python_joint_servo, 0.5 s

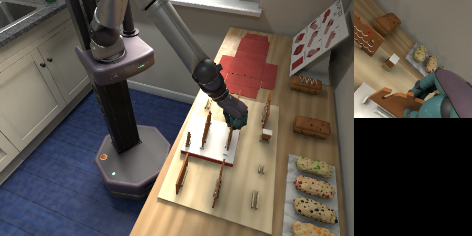R joints -8 40 12 98 22 5 -45, 604 204 978, 8 -5 -100, 81 59 4, 4, tips 15 37 125, 24 55 126, 6 56 126, -10 40 63, -22 40 58. Torso joints 754. Base. Camera 930 -264 1612, -55 38 -74, 58 81 -1
arm.servo_j([-0.135, 0.702, 0.214, 1.702, 0.387, 0.082, -0.784])
arm.gripper.move(0.004)
arm.move_thumb(0.015, 0.037, 0.125)
arm.move_index(0.024, 0.055, 0.126)
arm.move_middle(0.006, 0.056, 0.126)
arm.move_ring(-0.010, 0.040, 0.063)
arm.move_little(-0.022, 0.040, 0.058)
torso.move(0.754)
base.move(0.000, 0.000, 0.000)

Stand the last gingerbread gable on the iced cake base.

arm.servo_j([-0.108, 0.709, 0.238, 1.716, 0.381, 0.065, -0.796])
arm.gripper.move(0.000)
arm.move_thumb(0.015, 0.040, 0.124)
arm.move_index(0.023, 0.054, 0.125)
arm.move_middle(0.006, 0.055, 0.125)
arm.move_ring(-0.010, 0.040, 0.064)
arm.move_little(-0.021, 0.040, 0.058)
